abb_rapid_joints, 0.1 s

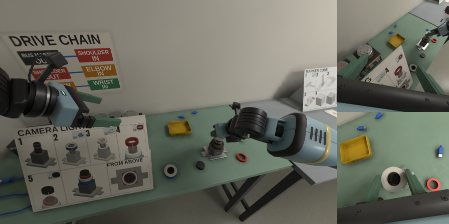R joints 86 54 -70 119 -132 81 62, 536 -246 136, 57 1 -82, 1 -100 0, 54. L joints 89 57 -42 133 77 -76 -161, 456 167 336, 59 -51 -63, -73 -67 -14, 110. Torso joints 464. Base. Camera 163 -3 546, 80 -3 -60, -4 -100 0
T_ROB_R: MoveAbsJ [85.8,53.5,-69.8,118.7,-131.8,80.6,61.7], vmax, fine, tool0;
T_ROB_R: g_MoveTo 53.9;
T_ROB_L: MoveAbsJ [89.1,56.6,-41.6,132.6,77.1,-76.0,-160.5], vmax, fine, tool0;
T_ROB_L: g_MoveTo 110.0;
Set_torso [463.9];
Set_base [0.0,0.0,0.0];

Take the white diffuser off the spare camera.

T_ROB_R: MoveAbsJ [87.5,47.7,-69.8,117.6,-131.1,83.5,61.2], vmax, fine, tool0;
T_ROB_R: g_MoveTo 44.7;
T_ROB_L: MoveAbsJ [89.0,56.7,-41.6,132.5,77.2,-75.9,-160.6], vmax, fine, tool0;
